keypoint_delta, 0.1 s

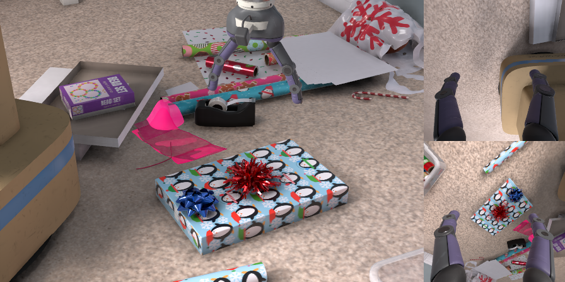R 61 496 975, 0 100 0, -94 0 35, 126, tips 0 -74 146, 0 74 147. L -746 497 1373, 0 100 0, 94 0 -35, 126, tips 0 75 146, 0 -74 147. Camera 828, -1 52 85, 100 2 0

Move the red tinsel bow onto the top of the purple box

R499525501500499496500500496 L499524499500500500500500500
